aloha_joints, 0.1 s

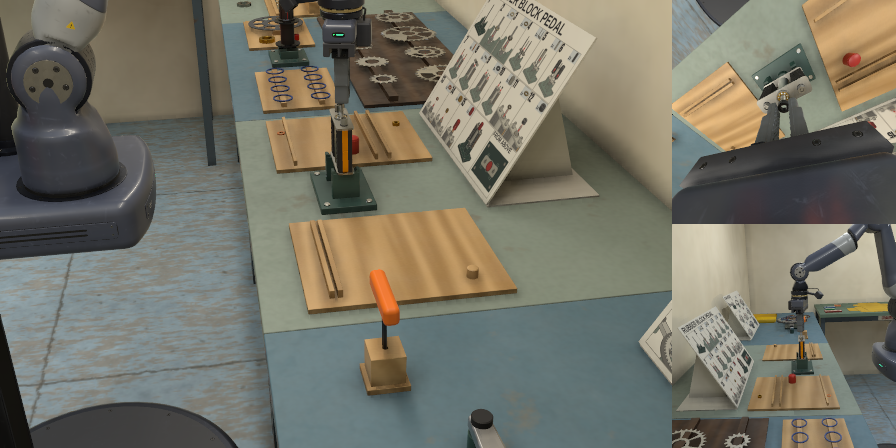R joints -2 27 90 0 62 -164, 485 16 1026, 0 0 -100, 23 97 0, 16. Torso joints 540. Base. Camera 295 -1205 1456, 13 87 -47, 99 -15 -2
[-0.039, 0.478, 1.576, -0.004, 1.089, -2.865, 0.15, 0.540, 0.000, 0.000, 0.000]

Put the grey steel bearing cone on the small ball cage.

[-0.040, 0.474, 1.584, -0.004, 1.085, -2.864, 0.11, 0.540, 0.000, 0.000, 0.000]
